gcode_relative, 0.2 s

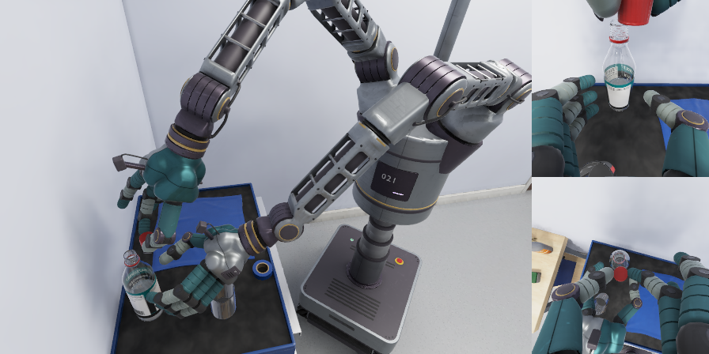R 960 -402 284, 43 -24 -87, -49 -87 0, 28, tips 0 -29 231, 37 124 232, 0 27 234, -37 124 232. L 958 -381 124, 63 -64 -44, -71 -71 1, 104, tips 0 67 232, 37 -65 235, 0 -65 235, -37 -65 235. Camera 1224 85 834, -67 -42 -61, -55 84 2

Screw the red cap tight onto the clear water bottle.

T1 G91 G1 X2.4 Y-1.6 Z-0.3 A0.0 B0.0 C0.0 S13.2
T1 M100 (thumb) 0.0 -3.9 1.3
T1 M100 (middle) 0.0 5.1 2.0
T2 G91 G1 X14.6 Y-18.4 Z-10.0 A0.0 B0.0 C0.0 S104.9
